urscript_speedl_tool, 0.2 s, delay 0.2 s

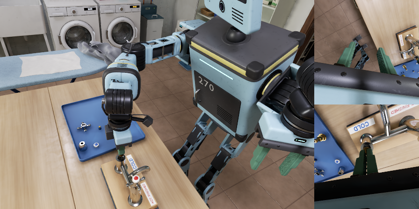R -73 561 439, 0 100 0, 33 0 -94, 4. L 269 350 254, 0 100 -1, -98 0 18, 50. Base. Camera 1563, 5 63 78, 100 -9 0

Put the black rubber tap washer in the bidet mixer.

speedl(in_tool([0.000, 0.000, 0.015, 0.00, 0.00, 0.00]), a=5) # right
rq_move(255) # right
speedl(in_tool([0.000, 0.000, 0.000, 0.00, 0.00, 0.00]), a=5) # left
rq_move(139) # left
set_base([0.000, 0.000, 0.00])
